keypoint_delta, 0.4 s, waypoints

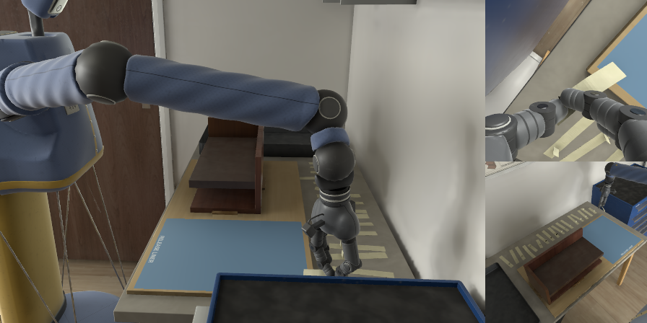R 201 552 833, 11 99 11, -53 -4 84, 12, tips 0 -9 177, 15 3 174, -15 46 178. Base. Camera 649, 0 34 94, 100 0 0

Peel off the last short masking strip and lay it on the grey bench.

R542516492506499495513502489t500501500i500497499m500500500 B500500500
